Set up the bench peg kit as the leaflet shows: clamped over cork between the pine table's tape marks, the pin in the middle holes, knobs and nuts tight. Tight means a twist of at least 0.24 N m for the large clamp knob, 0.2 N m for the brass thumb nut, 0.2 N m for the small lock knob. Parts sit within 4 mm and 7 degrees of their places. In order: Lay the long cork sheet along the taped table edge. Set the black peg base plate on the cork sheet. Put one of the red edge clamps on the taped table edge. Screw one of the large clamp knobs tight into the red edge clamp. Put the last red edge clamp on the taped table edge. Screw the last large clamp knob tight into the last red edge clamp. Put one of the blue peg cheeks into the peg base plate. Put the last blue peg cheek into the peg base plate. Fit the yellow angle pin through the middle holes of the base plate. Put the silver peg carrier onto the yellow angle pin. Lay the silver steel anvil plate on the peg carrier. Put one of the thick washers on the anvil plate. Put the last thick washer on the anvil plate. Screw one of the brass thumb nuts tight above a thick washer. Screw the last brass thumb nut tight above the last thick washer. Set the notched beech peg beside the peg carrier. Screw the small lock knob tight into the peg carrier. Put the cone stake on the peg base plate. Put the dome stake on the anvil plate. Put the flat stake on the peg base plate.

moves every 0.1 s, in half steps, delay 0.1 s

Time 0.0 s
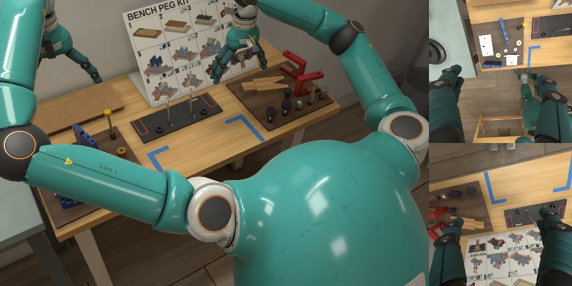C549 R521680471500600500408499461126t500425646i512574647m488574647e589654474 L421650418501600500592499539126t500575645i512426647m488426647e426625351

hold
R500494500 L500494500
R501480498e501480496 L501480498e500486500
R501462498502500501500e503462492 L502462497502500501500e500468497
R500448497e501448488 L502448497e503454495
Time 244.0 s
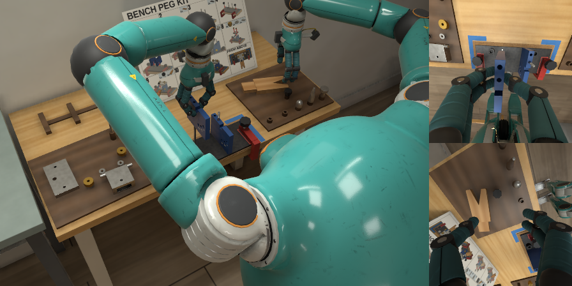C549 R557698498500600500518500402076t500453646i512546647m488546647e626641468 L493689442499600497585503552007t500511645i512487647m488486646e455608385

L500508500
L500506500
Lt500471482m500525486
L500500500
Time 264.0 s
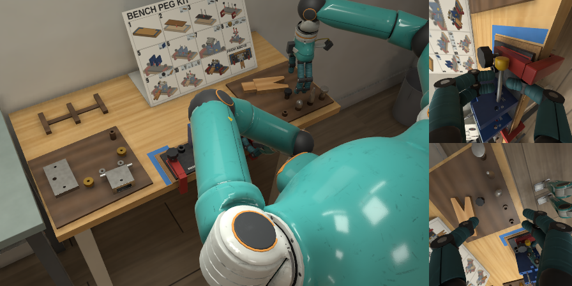C549 R565697486500600500518500402076t500453646i512546647m488546647e633641456 L526725450447558561532581451016t500517629i512484630m488484630e502645395

Lt500495500i500504500m500504500
Lm500505500
Lt500495500i500504500
Lt500496500i500505500m500505500
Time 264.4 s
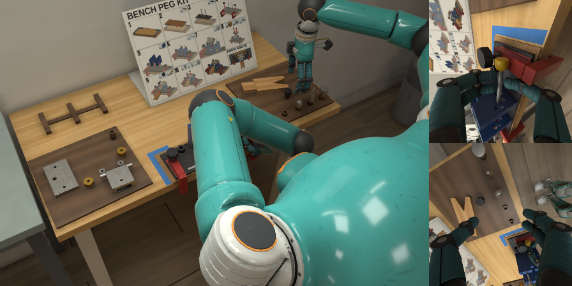C549 R565697486500600500518500402076t500453646i512546647m488546647e633641456 L526725450447558561532581451009t500513629i512487630m488487630e501645395

Lt500497500m500505500
Lt500497500i500505500m500505500
Lt500496500i500505500m500499500
Lt500500499i500501500m500502499
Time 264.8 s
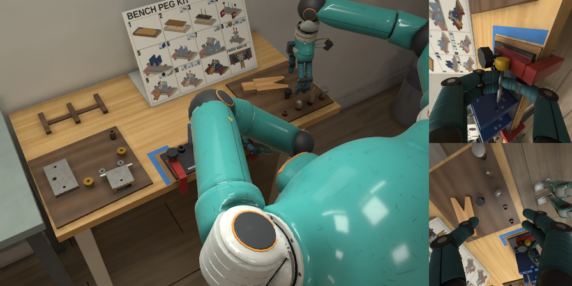C549 R565697486500600500518500402076t500453646i512546647m488546647e633641456 L526725450447558561532581451003t500510630i512491630m488491631e501644395

Lt500496497i500503498m500505497
Lt500493494i500506495m500508495
Lt500492494i500507495m500509495
L492500497t500491494i500508495
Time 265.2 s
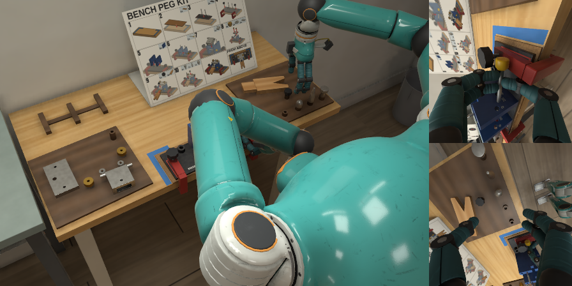C549 R565697486500600500518500402076t500453646i512546647m488546647e633641456 L526725450447558561532581451002t500510629i512491630m488491631e501644395

L484500491i500508496
L481500489
L481500489
L476500488
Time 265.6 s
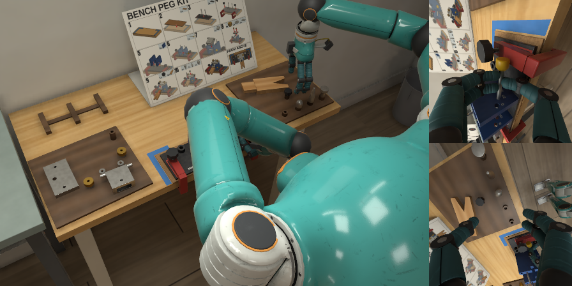C549 R565697486500600500518500402076t500453646i512546647m488546647e633641456 L524725449447558562532581451002t500510630i512491630m488490631e499644395

L475500490
L482500494
hold
hold
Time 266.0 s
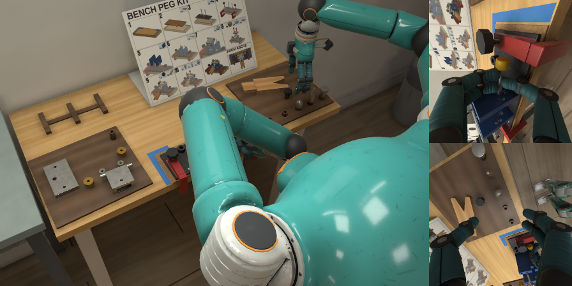C549 R565697486500600500518500402076t500453646i512546647m488546647e634641456 L521725447447558562532581451002t500510630i512491630m488490631e497642394

hold
L500500500500500500500
hold
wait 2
L500500500500500500500
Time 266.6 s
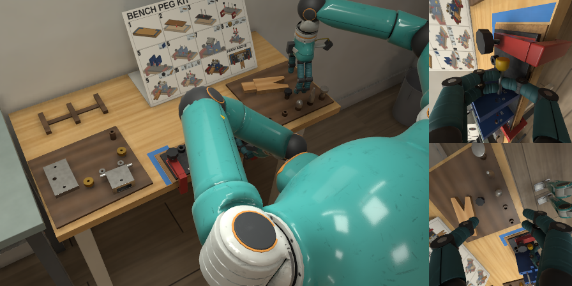C549 R565697486500600500518500402076t500453646i512546647m488546647e633641456 L521725447447559562532581450002t500510630i512491630m488491631e497642394

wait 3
Lt500493496i500505498m500507497
Lt500498499i500502499m500502499
Lt500501500i500499500m500499500
Lt500503500i500497500m500497500
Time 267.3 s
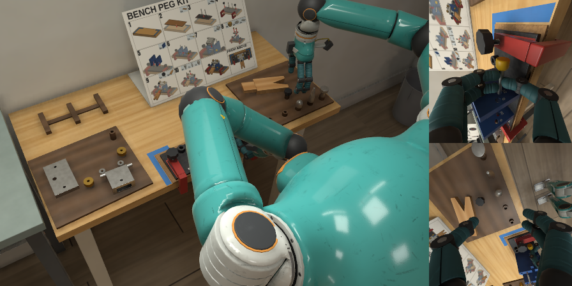C549 R565697486500600500518500402076t500453646i512546647m488546647e633641456 L522725447447559562532581450002t500510630i512491630m488491631e497642394

Lt500504500i500496500m500496500
Lt500505500i500495500m500495500
Lt500505500i500495500m500495500
Li500496500
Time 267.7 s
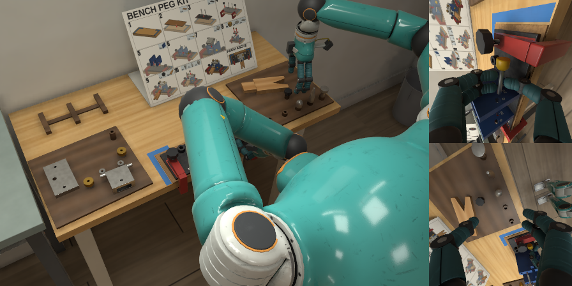C549 R565697486500600500518500402076t500453646i512546647m488546647e633641456 L522725447447559562532581450011t500515630i512487630m488486631e497642394

hold
hold
Lm500500499
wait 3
L508488486501498498500
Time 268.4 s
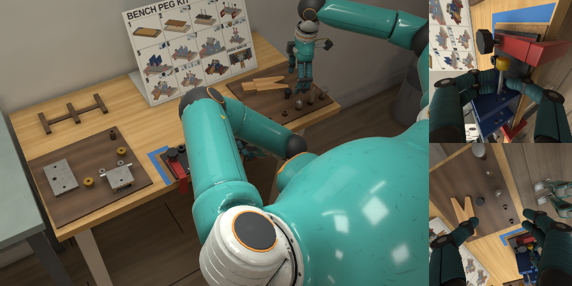C549 R565697486500600500518500402076t500453646i512546647m488546647e633641456 L522725447447559562532581450016t500518630i512484630m488484630e497642394

L515474472
L520462458
L516458450498500499500t500501499i500499500m500499500
L484462454486508488500
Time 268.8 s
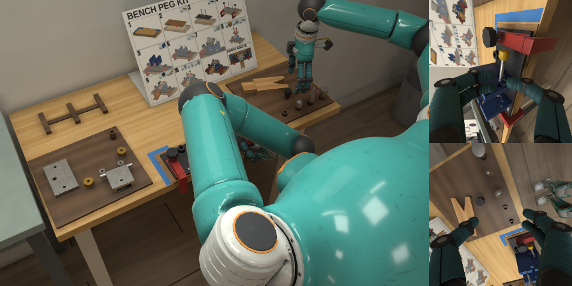C549 R565697486500600500518500402076t500453646i512546647m488546647e633641456 L525718440448559562533581451016t500518630i512484630m488484630e497639394

L447472460476514475500t500501500
L435486474477514474500
L440504487482512480500
L458522507490508490500
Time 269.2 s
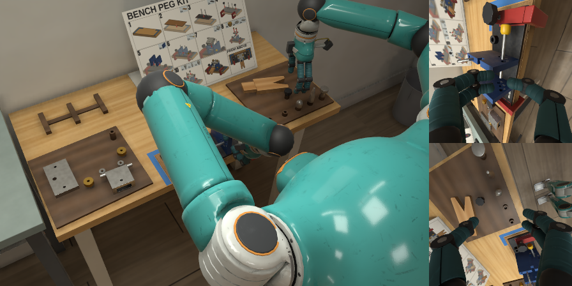C549 R565697486500600500518500402076t500453646i512546647m488546647e633641456 L517714433462572557539569439018t500519629i512483631m488483630e478628388

L475532521
L489524519
L497508508
hold
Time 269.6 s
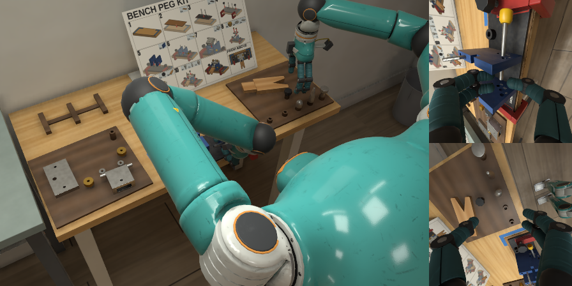C549 R565698486500600500518500402076t500453646i512546647m488546647e633641456 L511719436467576555539564434018t500519630i512483631m488483630e472629385

hold
L493512507497498498500
L488524514496498495500
L488524514498500496500
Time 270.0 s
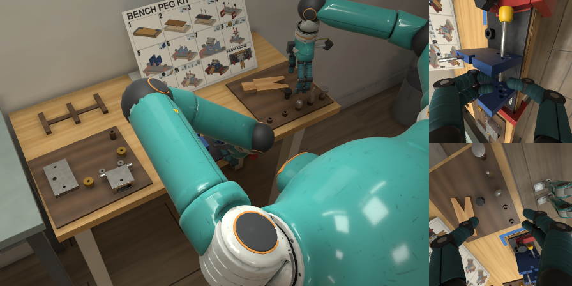C549 R565697486500600500518500402076t500453646i512546647m488546647e633641456 L510721436467578554541563434018t500519630i512483631m488483630e472630385

L490518510498500499500
L493514510
L496512509
L497508505
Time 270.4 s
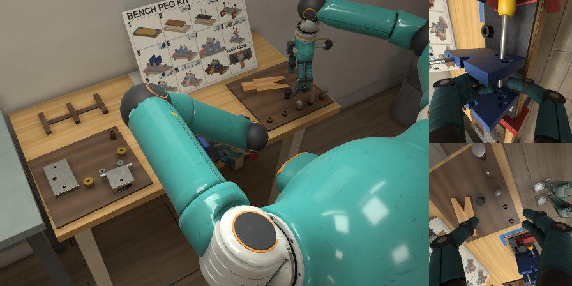C549 R565697486500600500518500402076t500453646i512546647m488546647e633641456 L508724439468579553542562433018t500519630i512483631m488483630e471633385

hold
hold
Lt500495500i500504500m500504500
Lt500494500i500505500m500505500
Li500505500
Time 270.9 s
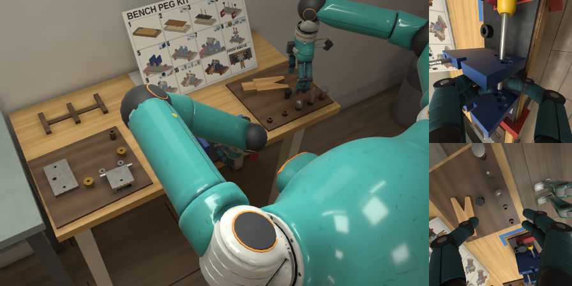C549 R565697486500600500518500402076t500453646i512546647m488546647e633641456 L508725439468579553541562433018t500519630i512483631m488483630e471634385

Lt500496500i500505500m500505500
Lt500497500i500505500m500505500
Lt500497500i500505500m500505500
Lt500501499i500501499m500500499
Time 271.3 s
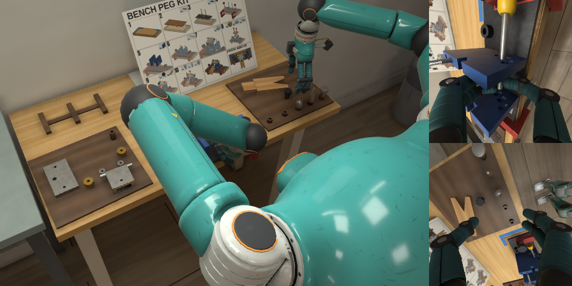C549 R565697486500600500518500402076t500453646i512546647m488546647e633641456 L508725439468578553541562433006t500512630i512489631m488489631e471634385

L493502495t500497497i500503498m500502498
L485502490t500494495i500505496m500505496
L482502487t500491494i500507495m500507496
L482500487t500495497i500506497m500504498
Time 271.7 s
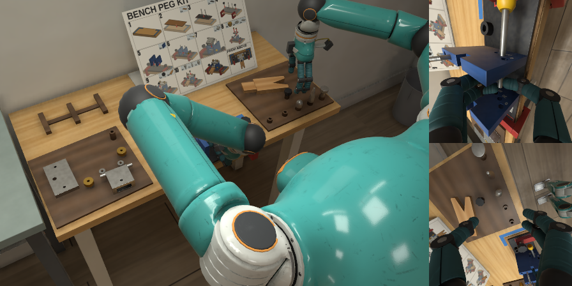C549 R565698486500600500518500402076t500453646i512546647m488546647e633641456 L506725438468578553542562433003t500511628i512490631m488491630e470633384

L487500491t500499500i500502500m500501500
Lt500502501i500499501m500497501
Lt500504501i500497500m500496501
Lt500505500i500496499m500495500
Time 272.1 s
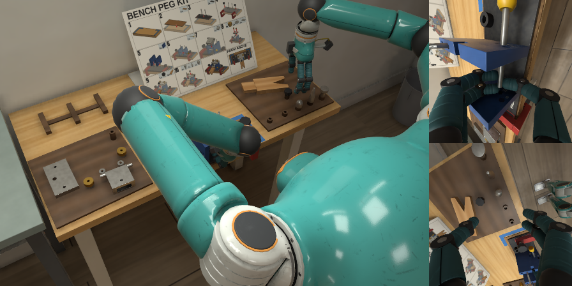C549 R565697486500600500518500402076t500453646i512546647m488546647e633641456 L504725437468578553542562433004t500511629i512490631m488491630e468633383

Li500497500m500495500
hold
L500500500m500497500
L502500501i500499500
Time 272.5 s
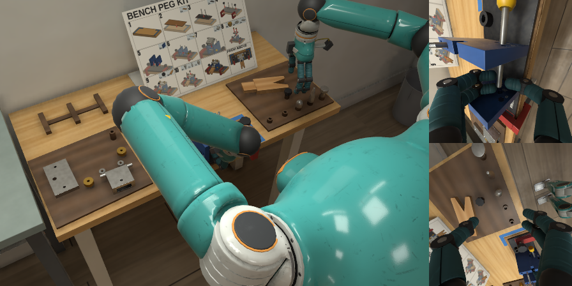C549 R565697486500600500518500402076t500453646i512546647m488546647e633641456 L504725437468579553541562433013t500516629i512486631m488486630e468633383

L508500506
L515500510
L519500511i500499500m500500501
L517500510t500500501
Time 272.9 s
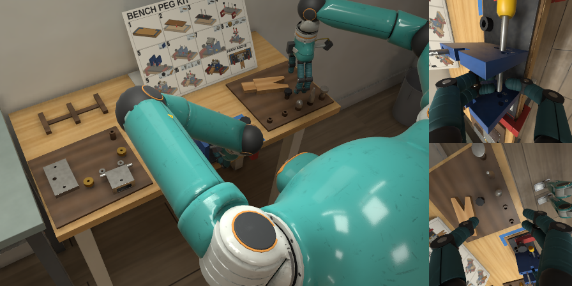C549 R565697486500600500518500402076t500453646i512546647m488546647e633641456 L506726438468579553542562433014t500516629i512485631m488485630e469633384

L510500507
hold
hold
Lt500496500i500505500m500504500
Lt500495500m500505500
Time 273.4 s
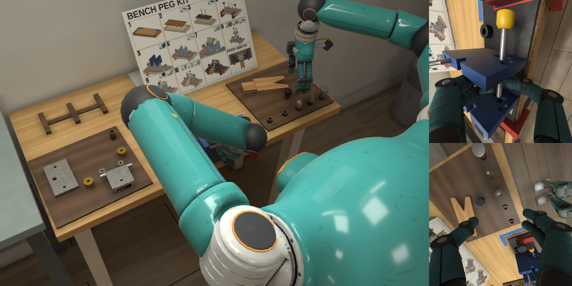C549 R565697486500600500518500402076t500453646i512546647m488546647e633641456 L508726439468578553541562433014t500516629i512485631m488485631e471634385

Li500506500m500505500
Lt500496500i500506500m500505500
Lt500497500i500501499m500501500
Lt500500499i500502498m500502499
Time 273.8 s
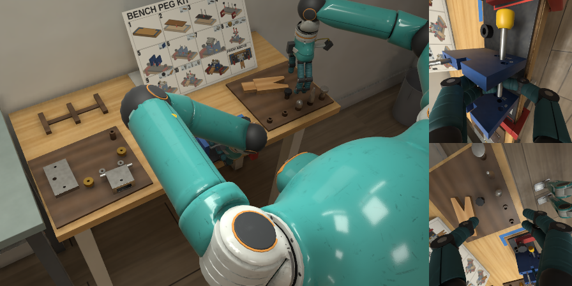C549 R565697486500600500518500402076t500453646i512546647m488546647e633641456 L508725439468578553541562433005t500512630i512490632m488489631e471634385

Lt500496496i500505496m500504497
Lt500493494i500508495m500507495
Lm500507496
Lt500492496i500508497m500507497
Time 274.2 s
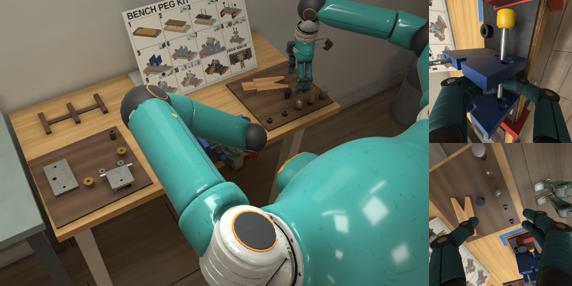C549 R565697486500600500518500402076t500453646i512546647m488546647e633641456 L507726439468578553542562433003t500511628i512491630m488490630e471634385

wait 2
Li500507496
Lm500507496
L497500498
L493500495
L490502493
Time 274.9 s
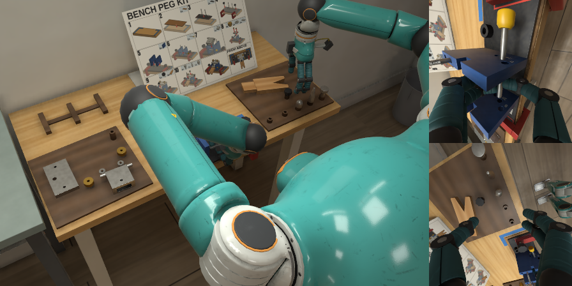C549 R565697486500600500518500402076t500453646i512546647m488546647e633641456 L507726439468578553541562433002t500510629i512491631m488491630e471634385

L489504492
L489502492
L487502491
L486502492
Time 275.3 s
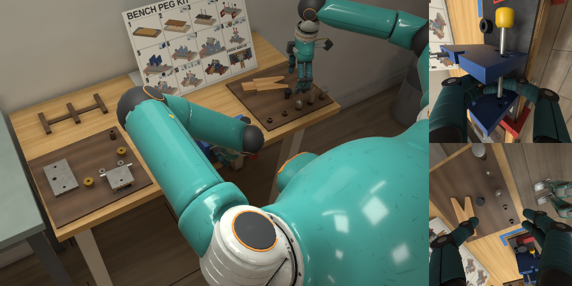C549 R565697486500600500518500402076t500453646i512546647m488546647e633641456 L506726438468578553541562433002t500510628i512491631m488491630e469634384

L489500492
L493500495
hold
hold
hold
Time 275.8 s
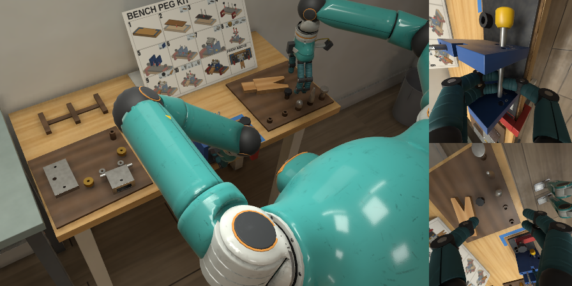C549 R565697486500600500518500402076t500453646i512546647m488546647e633641456 L504726437468578553542562433002t500510628i512491630m488491630e468633383

L500500500
L503500502t500495497i500506497m500505497
L505500503t500498499i500502499m500502499
Lt500501500i500499500m500499500
Lt500502500i500498500m500498500
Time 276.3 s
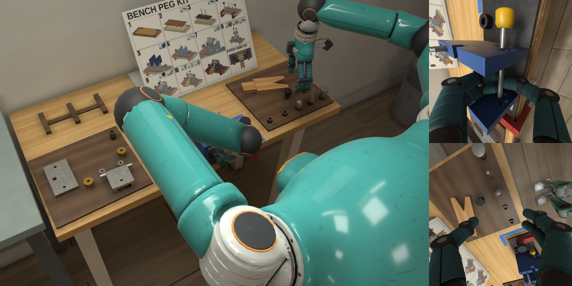C549 R565697486500600500518500402076t500453646i512546647m488546647e633641456 L504726438468578553542562433003t500511629i512491631m488491630e468634383

Lt500503500i500497500m500497500
Lt500504500i500496500m500496500
hold
Li500497500m500497500
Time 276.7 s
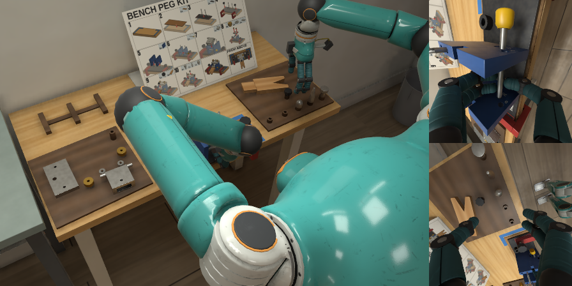C549 R565697486500600500518500402076t500453646i512546647m488546647e633641456 L505726438468578553542562433010t500514629i512487631m488487631e468634383

Lt500501500
hold
Lt500501501
L504500501
L509498504t500496501i500504500m500504500
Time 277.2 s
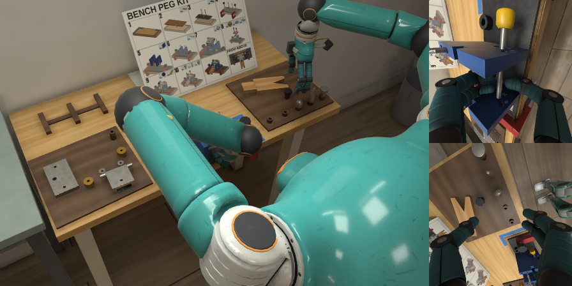C549 R565697486500600500518500402076t500453646i512546647m488546647e633641456 L505726438468578553541562433014t500516629i512485631m488485631e468634383

Lt500495500i500505500m500505500
L502498501t500495500i500505500m500505500
Lt500496500i500505500m500505500
Lt500497500i500503500m500505500
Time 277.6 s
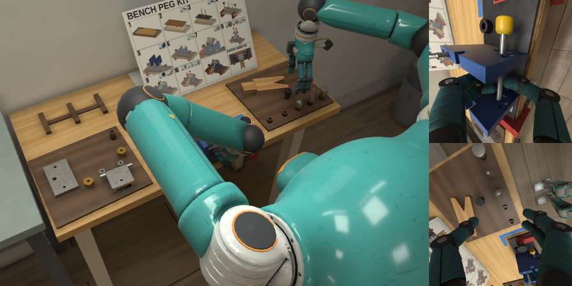C549 R565697486500600500518500402076t500453646i512546647m488546647e633641456 L506726438468579553541562433006t500512630i512489631m488489631e469634384

Lt500500499i500502499m500502499
Lt500496496i500504497m500504497
Lt500493494i500507495m500506495
Lt500492494
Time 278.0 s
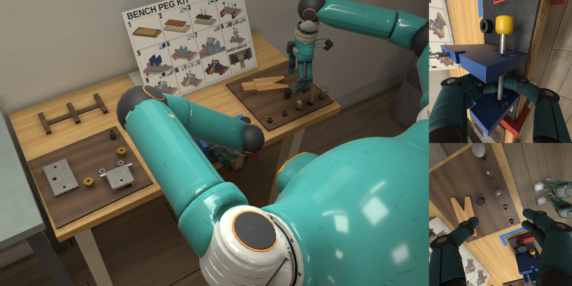C549 R565697486500600500518500402076t500453646i512546647m488546647e633641456 L506725438468578553541562433004t500512630i512490631m488490631e469634384

Lt500491495i500508496m500507496
hold
Lt500492496
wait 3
L500502500
hold
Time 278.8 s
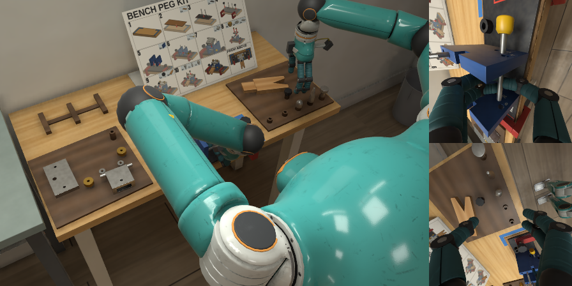C549 R565697486500600500518500402076t500453646i512546647m488546647e633641456 L506726438468578553542562433002t500510629i512491630m488491630e469634384

L498502499
L495502497
L493502495
L492502494
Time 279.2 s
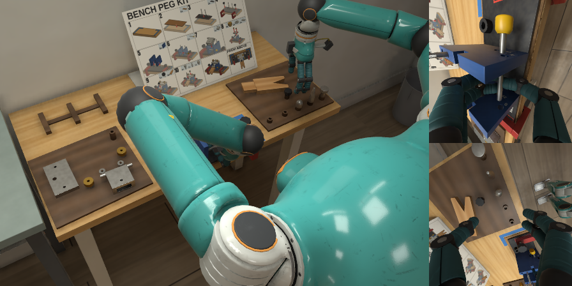C549 R565697486500600500518500402076t500453646i512546647m488546647e633641456 L506726438468578553541562433002t500510629i512491630m488491630e469634384

L490500493
L489500492
L487502491
L500500500
